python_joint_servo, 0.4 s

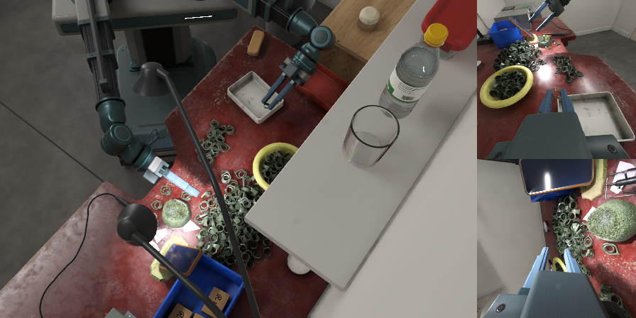R joints -7 89 115 55 -55 36, 768 74 121, 49 73 -47, -46 -24 -85, 32. L joints 42 23 46 55 -97 -95, 509 323 98, 46 -68 -57, -83 -56 0, 16. Torso joints 505. Camera 1284 80 1399, -42 9 -90, 14 99 3
right.servo_j([-0.116, 0.089, 0.115, 0.957, -0.960, 0.635])
right.gripper.move(0.032)
left.servo_j([0.734, 0.023, 0.046, 0.961, -1.686, -1.654])
left.gripper.move(0.016)
torso.move(0.505)

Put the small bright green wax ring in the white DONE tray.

left.servo_j([0.750, 0.010, 0.033, 0.793, -1.769, -1.761])
left.gripper.move(0.014)
